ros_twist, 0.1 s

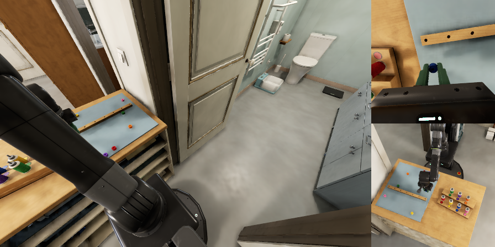R 564 64 67, 0 0 -100, -5 -100 0, 19. Base. Head -45 48. Camera -113 -55 576, 47 -47 -74, -71 -71 0

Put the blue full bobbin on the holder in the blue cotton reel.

twist: {linear: {x: 0.015, y: 0.117, z: 0.172}, angular: {x: 0.00, y: 0.00, z: 0.00}}
gripper: {position: 0.000}
cmd_vel: {linear: {x: 0.000, y: 0.000}, angular: {z: 0.00}}
head: {pan: 0.00, tilt: 0.00}
